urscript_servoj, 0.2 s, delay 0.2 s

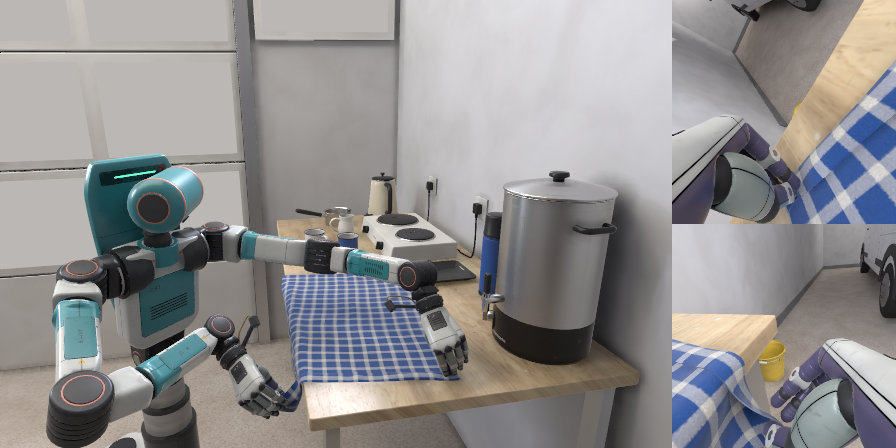R joints 79 32 -96 131 11 -100 155, 510 -12 831, 52 47 -71, 71 -71 5, 10, tips 15 32 122, 21 60 122, 4 54 123, -12 59 119, -28 61 108. L joints 93 24 -72 39 86 -56 -47, 808 211 895, 27 19 -94, -63 78 -2, 0, tips 14 -48 122, 22 -51 120, 4 -50 124, -12 -48 120, -28 -50 106. Torso joints 278. Camera 1087 -608 1478, -56 78 -28, 82 57 -2
servoj([1.3831, 0.5608, -1.6702, 2.2784, 0.1874, -1.7461, 2.6970]) # right
rq_move(228) # right
set_thumb([0.015, 0.032, 0.122]) # right
set_index([0.021, 0.060, 0.122]) # right
set_middle([0.004, 0.054, 0.123]) # right
set_ring([-0.012, 0.059, 0.119]) # right
set_little([-0.028, 0.061, 0.108]) # right
servoj([1.6235, 0.4194, -1.2479, 0.6817, 1.5012, -0.9764, -0.8203]) # left
rq_move(255) # left
set_thumb([0.014, -0.048, 0.122]) # left
set_index([0.022, -0.051, 0.120]) # left
set_middle([0.004, -0.050, 0.124]) # left
set_ring([-0.012, -0.048, 0.120]) # left
set_little([-0.028, -0.050, 0.106]) # left
set_torso([0.278])

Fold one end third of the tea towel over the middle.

servoj([1.3810, 0.5648, -1.6703, 2.2838, 0.1864, -1.7483, 2.6963]) # right
rq_move(253) # right
set_thumb([0.015, 0.040, 0.122]) # right
set_index([0.021, 0.056, 0.121]) # right
set_middle([0.004, 0.047, 0.123]) # right
set_ring([-0.012, 0.051, 0.119]) # right
set_little([-0.028, 0.054, 0.107]) # right
servoj([1.6221, 0.4168, -1.2476, 0.6762, 1.5024, -0.9757, -0.8238]) # left
set_thumb([0.021, -0.080, 0.101]) # left
set_index([0.019, -0.034, 0.112]) # left
set_middle([0.005, -0.037, 0.117]) # left
set_little([-0.027, -0.050, 0.106]) # left
